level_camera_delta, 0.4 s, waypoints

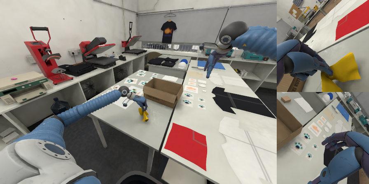R 437 219 559, 0 100 0, 49 0 87, 116, tips 15 -27 139, 23 111 142, 6 111 142, -11 112 137. L 41 552 571, 28 96 0, -96 28 2, 0, tips 16 -36 144, 15 -50 144, 6 -36 68, -9 -36 58. Camera 648, 0 54 84, 100 1 0

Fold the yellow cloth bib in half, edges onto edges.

R500500500 L466510485500500486500t502467493i506533481m500499498r500500500
